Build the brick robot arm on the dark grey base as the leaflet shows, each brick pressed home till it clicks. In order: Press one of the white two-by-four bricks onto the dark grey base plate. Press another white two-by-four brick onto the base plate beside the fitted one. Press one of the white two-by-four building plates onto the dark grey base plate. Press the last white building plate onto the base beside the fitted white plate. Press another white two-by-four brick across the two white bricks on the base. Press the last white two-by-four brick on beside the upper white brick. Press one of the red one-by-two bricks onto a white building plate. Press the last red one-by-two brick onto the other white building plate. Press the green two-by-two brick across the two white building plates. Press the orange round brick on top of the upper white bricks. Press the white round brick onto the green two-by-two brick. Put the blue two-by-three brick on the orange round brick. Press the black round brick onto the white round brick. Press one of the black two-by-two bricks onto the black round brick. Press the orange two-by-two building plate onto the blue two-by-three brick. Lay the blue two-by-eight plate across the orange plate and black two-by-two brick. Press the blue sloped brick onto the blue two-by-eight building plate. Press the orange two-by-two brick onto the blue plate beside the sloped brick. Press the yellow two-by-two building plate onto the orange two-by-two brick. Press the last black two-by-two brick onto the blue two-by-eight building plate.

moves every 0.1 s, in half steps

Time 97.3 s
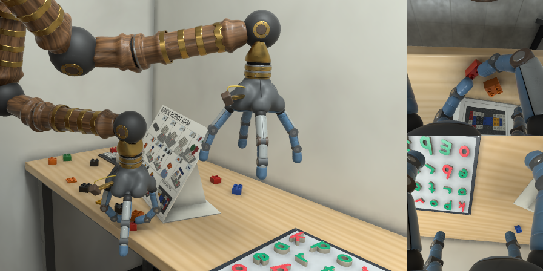C514 R532568474500600500491500600195t500390679i609500679m500609679r391500679e428514479 L457630504499599513400500496019t500519663i636500665m499481663r363500664e361552532

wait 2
Lt500499499m500501499
Lt500500501m500501500
Lt500501500m500499500
Lt500502500m500498500
Lt500503500m500497500
Lt500504500m500496500
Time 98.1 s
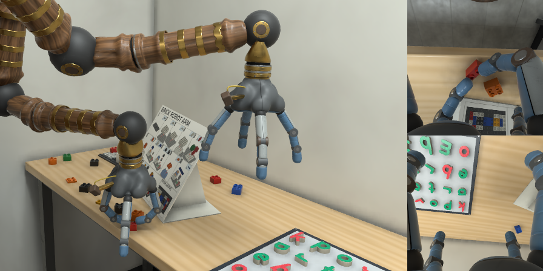C514 R532568474500600500491500600195t500390679i609500679m500609679r391500679e428514479 L457630504499599513400500496023t500521662i636500665m499479662r363500664e361552532

L498498499t500504501m500496501
Lt500504501
Lt500501500
L499496498i504500498m500499500r497500498
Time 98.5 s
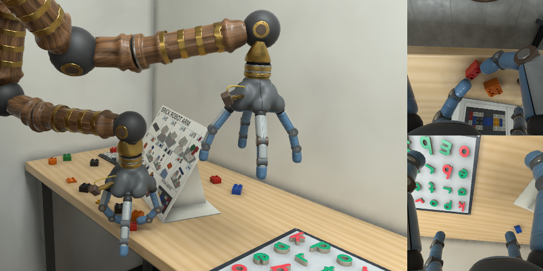C514 R532568474500600500491500600195t500390679i609500679m500609679r391500679e428514479 L457630504499599513400500496030t500525663i636500665m499476663r363500664e361552532

L499490498i507500495r494500496
L499482498t500499500i507500495r494500495
L498474499498498499500t500501500i505500496m501499500r495500496
L498468499491494498500
